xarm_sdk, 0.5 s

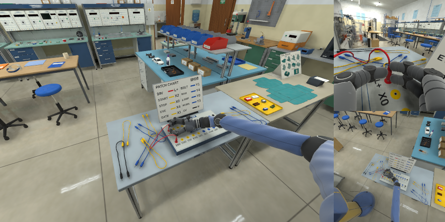R 808 -86 76, 9 98 -19, 100 -8 2, 3, tips 0 -15 159, 15 9 159, -15 13 161. Base. Head -5 38. Camera 142 -15 753, 78 -7 -62, -9 -100 0
arm.set_servo_cartesian([808.1, -85.6, 76.1, 174.6, -78.9, 90.5])
arm.set_gripper_position(17)
arm.move_thumb(0.0, -14.6, 159.0)
arm.move_index(15.2, 9.4, 159.5)
arm.move_middle(-15.2, 12.7, 161.3)
base.move(0.0, 0.0, 0.0)
head.move(-5.0, 38.1)

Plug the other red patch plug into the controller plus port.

arm.set_servo_cartesian([807.4, -86.0, 62.8, 175.2, -78.9, 89.9])
arm.set_gripper_position(0)
arm.move_thumb(0.0, -0.6, 149.7)
arm.move_index(15.2, -0.4, 153.5)
arm.move_middle(-15.2, -1.1, 153.8)
